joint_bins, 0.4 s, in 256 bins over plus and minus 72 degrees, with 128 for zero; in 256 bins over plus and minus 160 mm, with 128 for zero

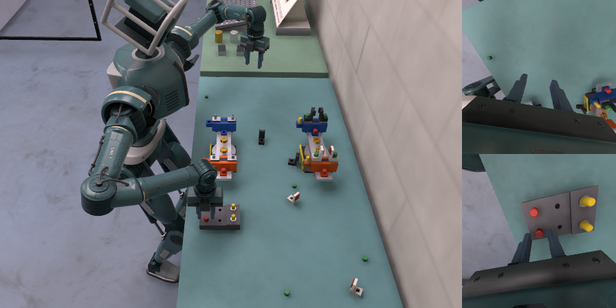R joints 101 83 -113 128 -96 79 -59, 327 -337 56, -1 0 -100, 97 26 -1, 32. L joints 99 79 -75 123 -76 108 -60, 336 338 228, 1 0 -100, 96 -28 1, 47. Torso joints 405. Base. Camera 581 -1073 1110, -16 69 -70, 97 24 2

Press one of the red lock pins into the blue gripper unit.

124 127 126 127 124 123 129 74 128 128 128 128 128 128 128 108 128 128 128 128
